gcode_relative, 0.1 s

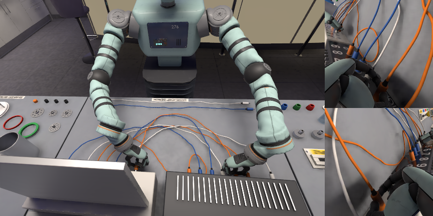R 645 -90 37, 41 -18 -90, -1 98 -20, 4, tips 15 27 90, 15 49 91, 6 38 53. L 652 263 37, 33 17 -93, 1 98 18, 3, tips 16 -27 90, 18 -48 91, 6 -38 53. Base. Camera 858 59 634, -65 -10 -75, -8 99 -6

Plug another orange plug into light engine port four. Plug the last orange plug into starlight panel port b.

T1 G91 G1 X0.0 Y0.0 Z0.0 A0.0 B0.0 C0.0 S0.0
T2 G91 G1 X0.7 Y-0.1 Z0.3 A0.0 B0.0 C0.0 S0.0
T2 M100 (thumb) 0.4 -1.0 -0.5
